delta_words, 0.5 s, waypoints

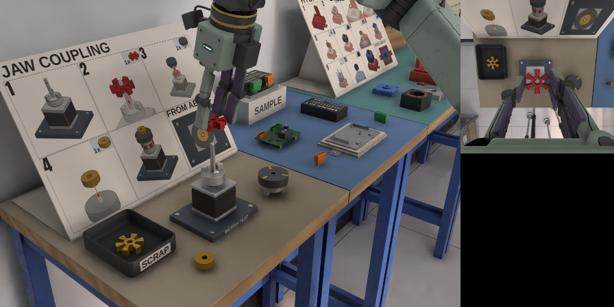R -28 281 703, -19 97 17, 65 0 76, 40. Camera 1322, 0 45 89, 100 1 0

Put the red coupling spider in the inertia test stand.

R left 1 down 30 near 5 tipaway 0 close 11
